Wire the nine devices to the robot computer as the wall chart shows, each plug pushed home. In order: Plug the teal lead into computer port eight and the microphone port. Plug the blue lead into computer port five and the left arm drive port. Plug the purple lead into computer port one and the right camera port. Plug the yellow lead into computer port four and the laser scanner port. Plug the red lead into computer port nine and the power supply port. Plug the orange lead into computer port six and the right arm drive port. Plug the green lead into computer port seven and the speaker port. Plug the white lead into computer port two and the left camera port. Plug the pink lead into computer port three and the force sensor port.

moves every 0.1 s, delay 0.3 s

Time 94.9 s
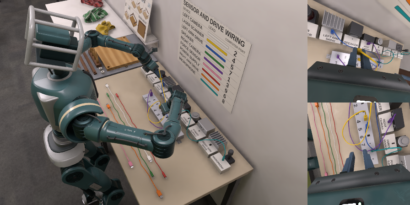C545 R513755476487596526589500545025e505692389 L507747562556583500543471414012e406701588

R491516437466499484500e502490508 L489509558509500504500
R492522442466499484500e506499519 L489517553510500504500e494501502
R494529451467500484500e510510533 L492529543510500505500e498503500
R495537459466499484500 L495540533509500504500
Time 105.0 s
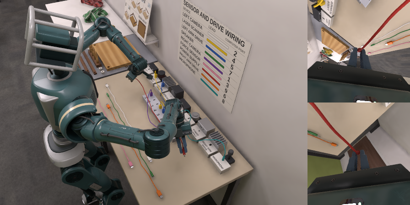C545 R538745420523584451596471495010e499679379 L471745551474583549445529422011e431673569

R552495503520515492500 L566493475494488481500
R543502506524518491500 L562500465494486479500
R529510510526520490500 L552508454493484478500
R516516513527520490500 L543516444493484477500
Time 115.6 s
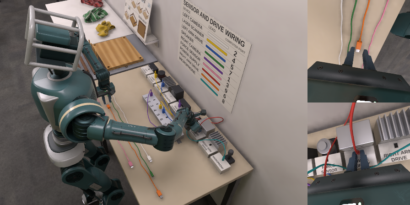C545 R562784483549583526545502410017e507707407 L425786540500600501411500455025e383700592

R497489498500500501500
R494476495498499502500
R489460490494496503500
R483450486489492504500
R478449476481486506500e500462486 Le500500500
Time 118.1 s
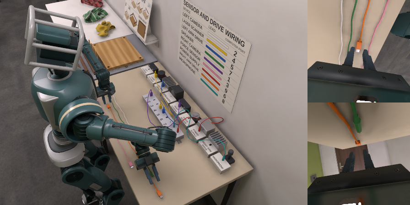C545 R500786402538552423590500544025e507703401 L425786540500600501411500455025e383700592

R508507486501499501500e497500482 L498511506500498500500
R510512480501498501500e493507471 L497516507499498500500
R510515480e490513467 L497517505
R508516485e490516475 L498516503500499499500
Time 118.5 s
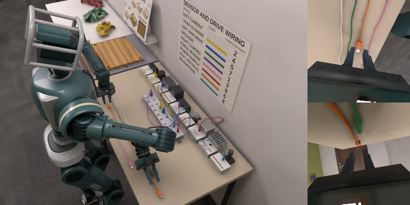C545 R501786401538552424590500544025e507703398 L425788541500600501411500455025e382700592

R504515493e492515485 L499513501e500509499
R502512497e495512492 L500510500e499509499
R501508499e496508495 L500507500e499508499
R500504499 Le499504499
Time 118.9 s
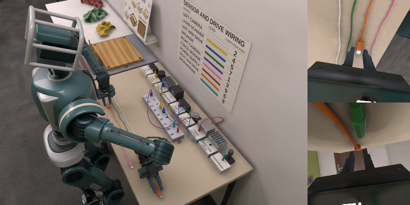C545 R504792394539553425589500546025e503709388 L424794542500600500412500453025e382703592

hold
R500504500501500501475 L501503500500500500475
hold
hold
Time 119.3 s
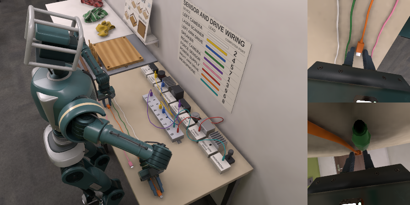C545 R505794393539552424589500546025e502711387 L424796542500600500412500453025e381705592

hold
hold
hold
R498493500 L502492500
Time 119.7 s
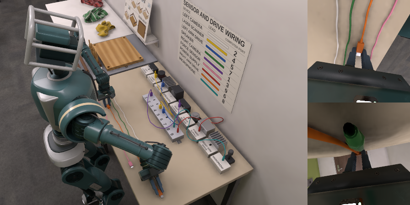C545 R506794394540552425589499546016e502711387 L424796542500600500412500453016e381705592

R500480503501500503500 L503480500
R505463510504500503500 L508464502497500499500
R507454517508501504500 L516453506494500498500
R512449524512501506500 L525447511492500497500
R515448528514500507500 L531446514491500496500
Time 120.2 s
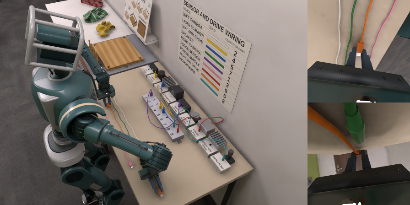C545 R506789395539555426589501546016e502705383 L425791542501600500412501453016e378702592

R517449530515500508500e490467481 L535447516489500495500e492490499
R518450532515500508500 L536448517489500494500
R523453537515501508500e495485493 L539452521489501494500e503484500
R528459540514501508500e502482505 L542457525490500495500
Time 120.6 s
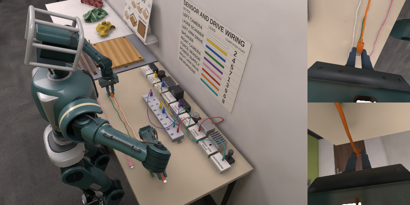C545 R510768405533570437589500546016e498691373 L435769547506599488412500453016e371694592

R534470542513500507500e508480517 L547466529491500496500
R540477546512500506500e512482526 L549474532492500496500
R542483547511500506500 L549481534492500496500
R544487548511500505500 L550485536493500496500
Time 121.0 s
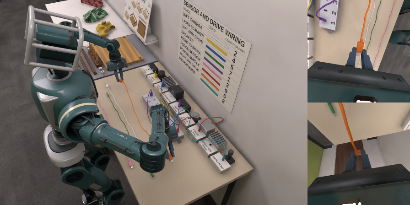C545 R520749420524585453589501546016e498683375 L452750556513596474412499453016e375689593

R545489549511500505500 L551487536493500496500
R544491550511500505500 L551488535493500496500
R537494553513500505500e511501545 L550492529492500495500e547503490
R528499558515500506500 L549496521490500494500e548507486
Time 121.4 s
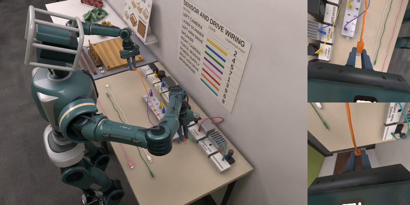C545 R538742440516593467589501546016e504680390 L473742571518591463411499454016e390688592

R510507562518500508500 L544503507487500493500e542514485
R491516562520500510500 L536511493484499492500e531521486
R475522559521501510500 L526515482484499492500e518522490
R466525556521501511500 L518516477486500492500
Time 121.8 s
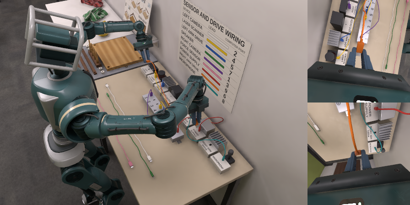C545 R551739463507599486589500546016e508682408 L493738581524584451411499455016e410692587

R461528554521500511500 L514515476487500493500
R459529553521500511500 L512514478488500494500
R457532548520501510500e499530500 L510512482490500495500
R458535539518501509500 L508509485492500496500
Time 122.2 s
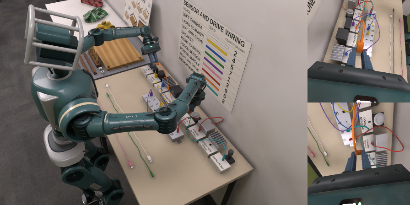C545 R539749490490598519589500546016e509691414 L504745573534566433411500455016e416701583

R462542528514500508500 L507507487493500496500
R469545518511500506500 L506506490494500497500
R481541509506500503500 L505505493496500498500
R493530504 L503503495497500499500
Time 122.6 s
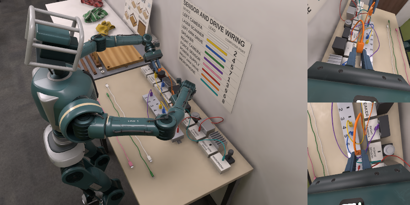C545 R525760506479589541589500546016e508704414 L508748567537556426411500455016e418708581

R499516502501500501500 L502501497498500499500
hold
R500501500500500500500 L500500500
hold
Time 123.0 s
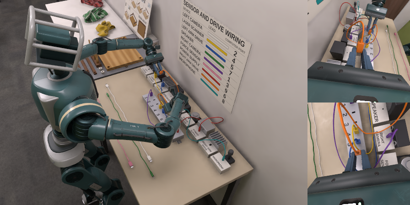C545 R519775510476585547589500546016e506713415 L509750564539550423411500455016e419710580

hold
hold
R500503499500502499500
R500506499
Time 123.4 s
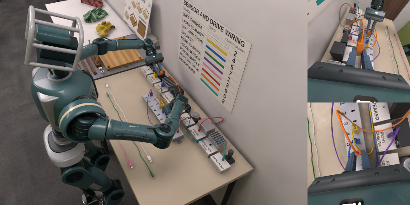C545 R519776510475584547589500546016e506713415 L510750564539550423411500455016e419710579

R500509499500502499500e500500499
R500510500
R500509500
R499509500
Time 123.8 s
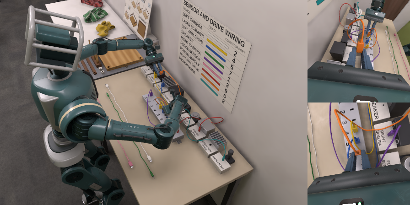C545 R519778510477585548590499544016e506714414 L509750564539550423411500455016e419710579

R499506502
R499505502
R500504500
R501505497
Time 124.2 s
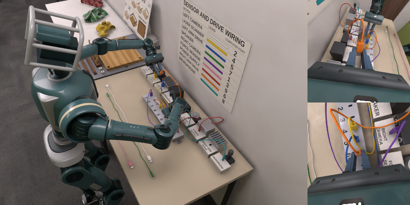C545 R519781510478585548590499544016e506715415 L509750564539550423411500455016e419710579

hold
R501505497
hold
hold
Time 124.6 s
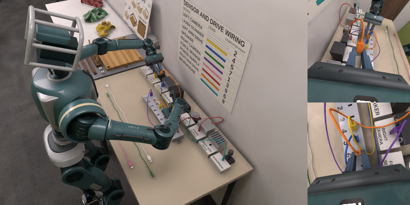C545 R519782510478584549590498544016e505715415 L509750564539550423411500455016e419710580

L500500500
hold
R501508497
R501513497498501499500
R502516497
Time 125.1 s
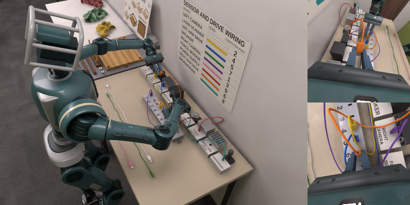C545 R519782510478584549590498544016e505716415 L509750564539550423411500455016e419710580

R502518496
R501514498
R500513500
R500509500
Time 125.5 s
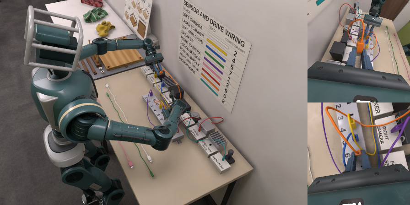C545 R519784510478584549590498543016e505717415 L509750564539550423411500455016e419710580

R500505499
R500504499
hold
hold
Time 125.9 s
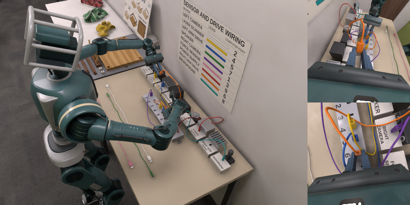C545 R519784510479585549590498543016e505717415 L509750564539550423411500455016e419710579

hold
R500500500500500500500
hold
hold
hold
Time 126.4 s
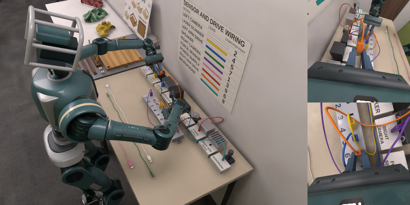C545 R519784510479585548590498543016e505717415 L509750564539550423411500455016e419710580

R500500500500500500510
R500500500500500500509
hold
hold
hold
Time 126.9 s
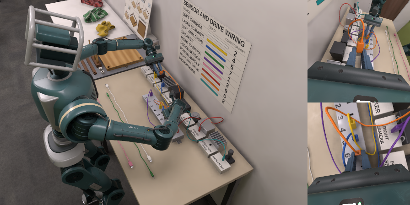C545 R519784510479585548590498543021e505717415 L509750564539550423411500455016e419710580

R501493498 L500500494
R502482495499501501500 L500500486
R502469494500507503500 L501500477
R500461495501515505500 L501501470
R498461498502524508500e504479478 L501501465
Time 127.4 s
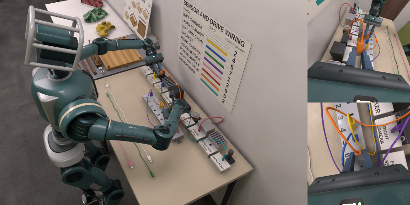C545 R519782509479585548590498543025e506715414 L509750562539550423411500455016e418710580

R495468502503530511500 L501500464500500499500
R493474504503533513500 L502500465e498498502
R493476505503535513497 L503500465
R494475505503535513500 L504500466
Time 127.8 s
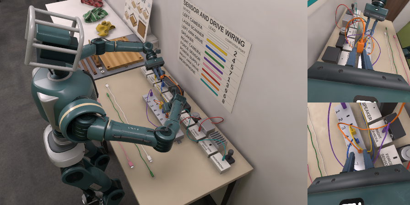C545 R518765508485581556599508514025e507707405 L510750548539550423411500455016e415712582

R493476505504535513500 L506500468
R493476505504536513500 L508500470
R493477505504535513500 L510500472
R493477504504535513500 L511500473
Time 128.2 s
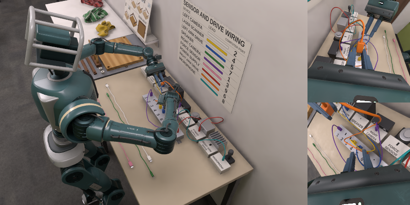C545 R515755510500577564590527467022e507702400 L512751534539550423411500455016e416712581

R493477504504535513500e502494507 L512500475e514497491
R494480503503530511500 L510500479
R495485502502523508500 L508499485
R497492501501513505500 L504501491
